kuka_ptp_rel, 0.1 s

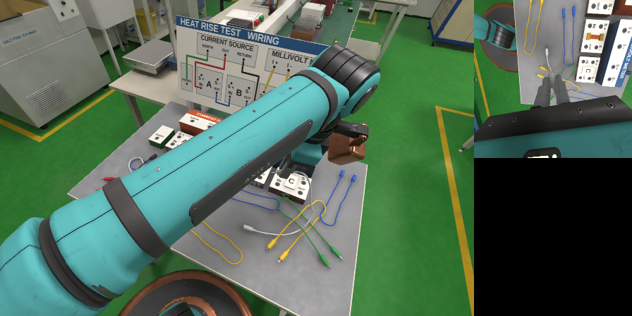R joints 37 -17 103 8 100 50, 391 -212 1085, -1 18 -98, 100 7 0, 12. Camera 67 -167 1484, 64 13 -76, 21 -98 2

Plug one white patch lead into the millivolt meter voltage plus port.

PTP_REL {A1 -1.29, A2 -0.26, A3 -2.64, A4 -2.82, A5 0.25, A6 -0.47}
GRIP(0.0)
